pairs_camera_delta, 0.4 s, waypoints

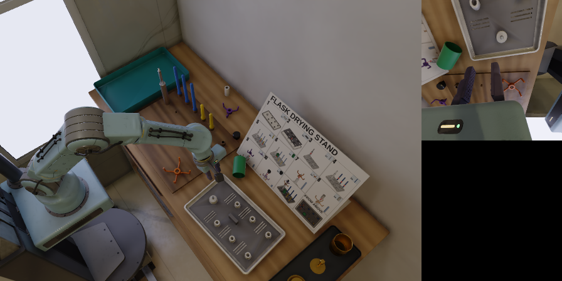R -1 121 1126, 22 67 71, -71 61 -35, 30. Base. Camera 1145, -5 -54 -84

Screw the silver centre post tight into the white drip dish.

position x=-65 y=-126 z=+35 rotation rx=+3.5 ry=-4.5 rz=+0.1 | base forward=+0 left=+0 turn_left=+0.0
